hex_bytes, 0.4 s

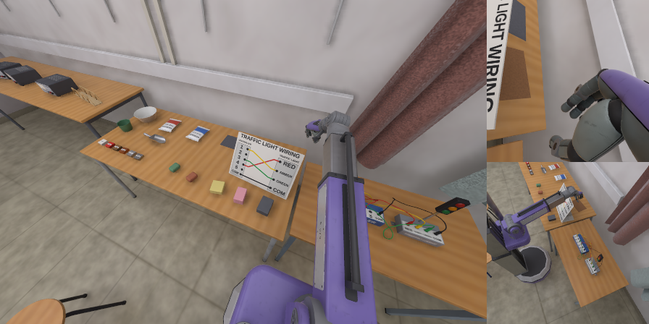R 361 558 658, 29 94 16, -43 -3 90, 35, tips 15 23 122, 21 73 123, 4 73 123, -12 73 120, -28 75 108. Base. Head 23 49. Camera 908, 0 75 66, 100 0 0

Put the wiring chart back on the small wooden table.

9BF9DB7EE9D49A3A4A9EF800800800800800800800800800800800800800800800800800800800800
